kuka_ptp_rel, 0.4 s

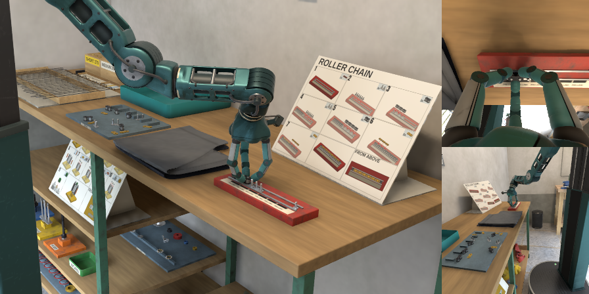R joints 70 37 54 39 -102 77, 306 -420 41, 0 0 -100, -79 -62 0, 15, tips 0 -15 152, 13 8 152, -15 8 152. Torso joints 762. Base. Camera -834 -967 551, 83 45 -33, 49 -87 3

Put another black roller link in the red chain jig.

PTP_REL {A1 0.32, A2 -0.47, A3 0.85, A4 0.03, A5 -0.47, A6 -0.03}
GRIP(0.0)
